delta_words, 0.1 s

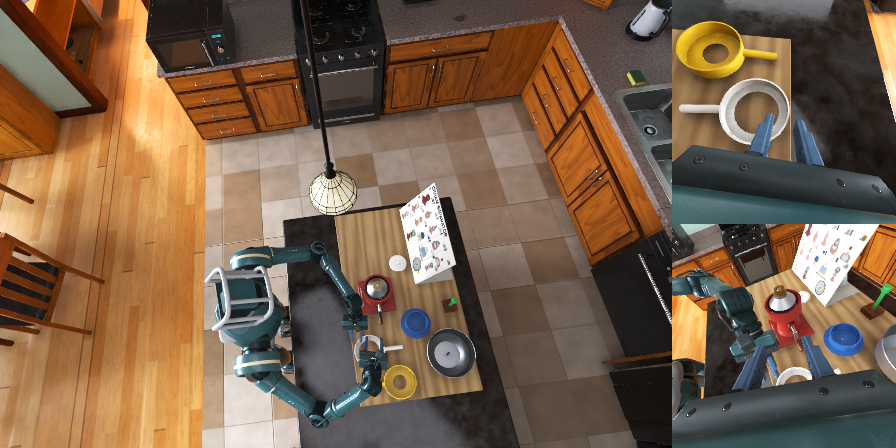R 45 1655 206, 9 56 82, 99 1 -11, 49. L -29 1842 237, 3 77 -64, -100 6 4, 29. Base. Camera 2900, -6 91 40, 100 7 0

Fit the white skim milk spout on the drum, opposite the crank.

R right 0 L left 9 down 14 near 21 tipnear 3 ccw 7 tipleft 2 B500500500
